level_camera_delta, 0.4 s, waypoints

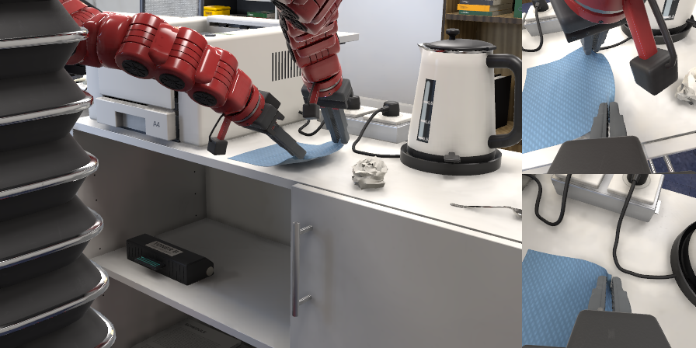R 149 341 1348, 27 82 51, 88 0 -47, 7. L 61 341 1243, 59 64 49, 64 0 -77, 2. Camera 1180, 0 29 96, 100 0 0

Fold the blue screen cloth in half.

R505460497500500500499 L504460496500500500499
